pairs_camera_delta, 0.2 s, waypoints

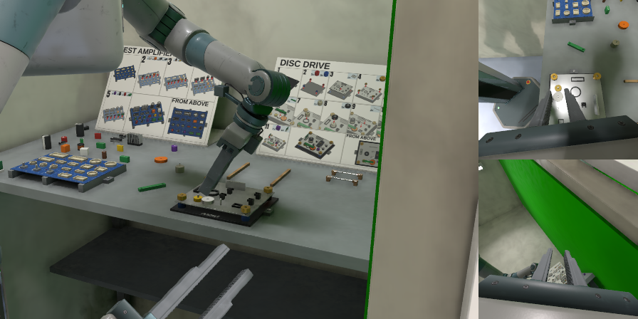R -12 131 696, 65 -62 44, 69 73 2, 30. L -66 57 1255, -48 78 41, 29 -30 91, 32. Base. Camera 512, 1 -95 -31

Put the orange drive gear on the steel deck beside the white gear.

R: position x=+0 y=+0 z=+0 | L: position x=-13 y=-29 z=+21 rotation rx=-1.9 ry=+2.5 rz=-1.1 grip=+16 | base forward=+0 left=+0 turn_left=+0.0
